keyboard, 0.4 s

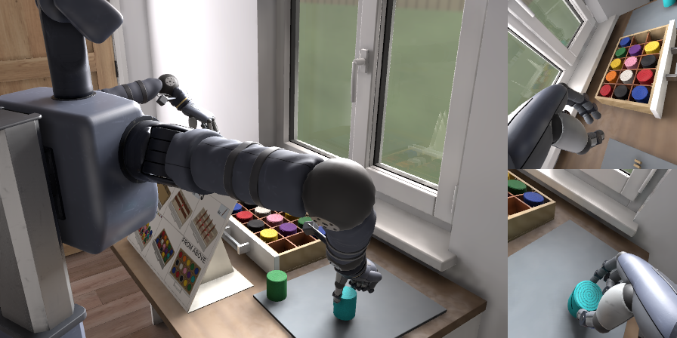R 200 671 892, -17 97 20, 74 -1 68, 29, tips 15 16 124, 15 76 125, 6 44 65, -10 41 58, -21 40 52. L -170 510 1478, 9 100 -2, -97 9 22, 16, tips 15 -31 125, 24 -62 125, 7 -63 125, -10 -40 66, -21 -39 60. Camera 753, -1 38 93, 100 2 0

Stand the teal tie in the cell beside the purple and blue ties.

R> a3 r62 w19 x15 middle 0 1 -2 ring 0 1 -1 little 0 1 -1 L> x1
